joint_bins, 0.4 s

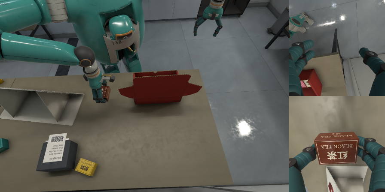R joints 107 76 -112 135 -92 60 -67, 315 -225 915, 1 0 -100, 82 -58 0, 63, tips 0 -40 145, 12 40 146, -12 40 146. L joints 46 112 -47 124 -77 72 76, 308 425 972, 0 0 -100, 70 72 0, 88, tips 0 53 145, 12 -52 147, -12 -52 147. Torso joints 484. Base. Camera 742 -234 1491, -45 25 -86, 53 85 -4

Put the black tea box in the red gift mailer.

135 83 141 130 130 128 167 98 128 128 128 128 128 128 128 128 128 128 130 128 129 129 127 128 178 128 128 128 128 128 128 128 128 128 127 128 128 128
